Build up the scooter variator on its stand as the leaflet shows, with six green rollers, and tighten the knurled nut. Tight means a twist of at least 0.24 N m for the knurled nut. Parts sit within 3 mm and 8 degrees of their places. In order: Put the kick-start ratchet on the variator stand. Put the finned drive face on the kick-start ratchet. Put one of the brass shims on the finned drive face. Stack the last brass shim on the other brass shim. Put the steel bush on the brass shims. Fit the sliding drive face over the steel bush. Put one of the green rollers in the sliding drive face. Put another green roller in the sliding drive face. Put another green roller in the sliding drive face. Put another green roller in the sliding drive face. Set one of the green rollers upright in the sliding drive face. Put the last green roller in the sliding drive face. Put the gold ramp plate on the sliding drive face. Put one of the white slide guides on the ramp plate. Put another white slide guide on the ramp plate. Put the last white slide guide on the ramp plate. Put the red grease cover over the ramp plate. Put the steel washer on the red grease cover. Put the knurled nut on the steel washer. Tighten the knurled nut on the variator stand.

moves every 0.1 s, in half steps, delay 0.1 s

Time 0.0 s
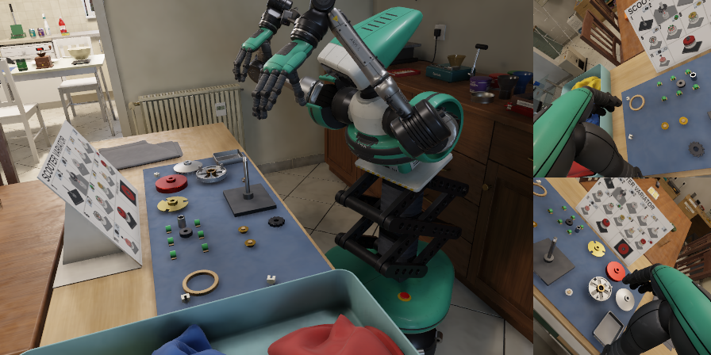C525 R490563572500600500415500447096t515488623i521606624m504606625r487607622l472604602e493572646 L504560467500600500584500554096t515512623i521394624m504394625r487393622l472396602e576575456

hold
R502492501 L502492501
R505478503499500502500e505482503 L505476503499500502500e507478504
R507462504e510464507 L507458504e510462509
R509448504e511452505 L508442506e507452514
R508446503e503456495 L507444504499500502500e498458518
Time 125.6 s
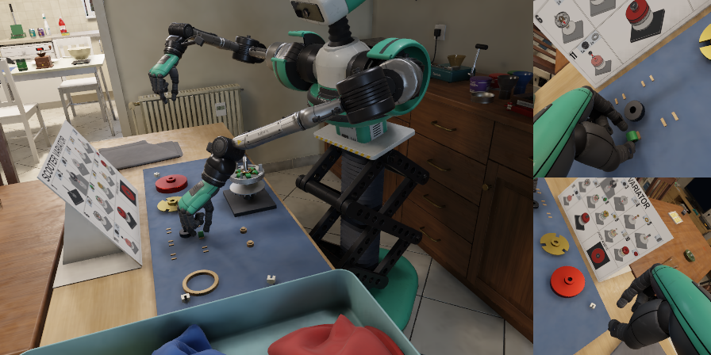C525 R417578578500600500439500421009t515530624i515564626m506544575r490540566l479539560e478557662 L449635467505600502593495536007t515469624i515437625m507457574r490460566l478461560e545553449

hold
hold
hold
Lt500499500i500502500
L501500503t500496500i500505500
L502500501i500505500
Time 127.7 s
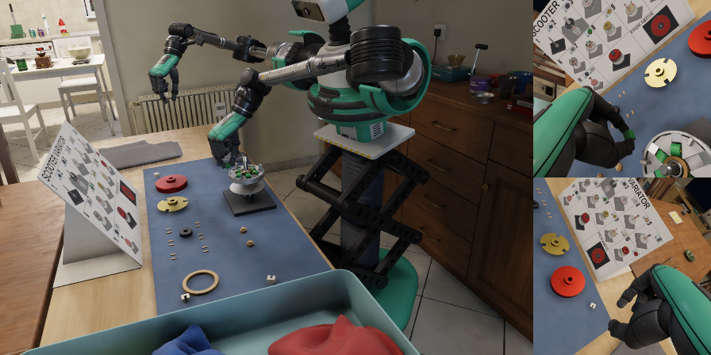C525 R417578579500600500439500421009t515530624i515564626m506544575r490540566l479539560e478556662 L469603502505600497595496531001t515465624i516442626m507456565r491459557l479460552e549535451

L541492576498504496500
L527526552
L515538527r500498499l500499499
L506530509
L502516501
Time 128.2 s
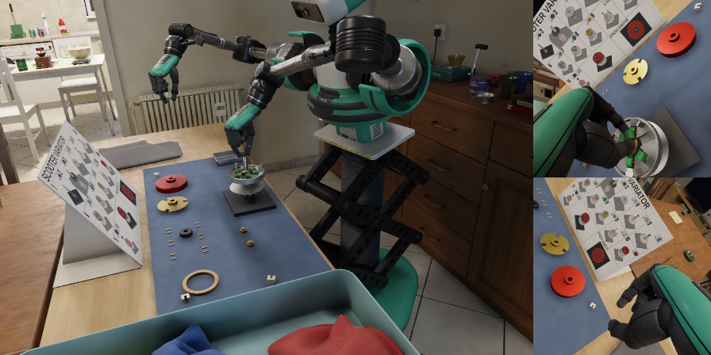C525 R417578579500600500439500421009t515530624i515564626m506544575r490540566l479539560e478557662 L477605516507600495596495529002t515465624i516442626m507455563r490458556l478458551e543531457

hold
hold
hold
L499510497500498500500
L499520497
L499526497500496500500
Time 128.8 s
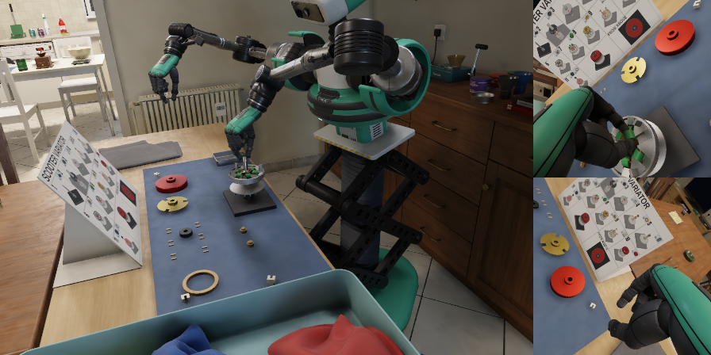C525 R417578579500600500439500421009t515530624i515564626m506544575r490540566l479539560e478557662 L477607516507600495595495530002t515465624i516442626m507455563r490457556l478458551e542532457

L498528499
L500522500e493502503
L500514500
hold
hold
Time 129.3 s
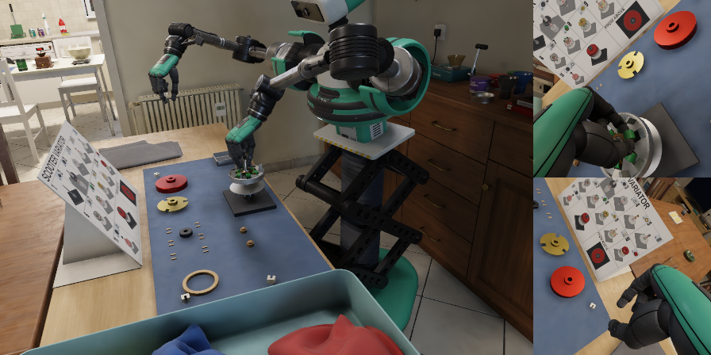C525 R417578578500600500439500421009t515530624i515564626m506544575r490540566l479539560e478556662 L476613516507600495595495531002t515465624i516442626m507455563r490457556l478458551e540534458

hold
Rt500499500i500502500
Rt500490502i500512502m499501511
Rt500475502i503527502m498513533
Rt500465499i507534499m497541546
Rt500469497i506525498m499553537
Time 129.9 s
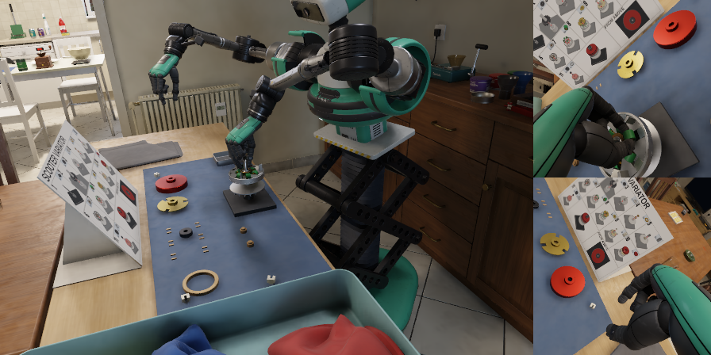C525 R417578578500600500439500421027t515519626i516578628m505545590r490540566l479539560e478556662 L476613516507600495595495531002t515465624i516442626m507455563r490457556l478458551e540534458

Ri506515497m502547516
Rt500492498m503527502
Rm502511499
hold
R501504496t500509501i500494501m500494500 Lt500495499i501505499
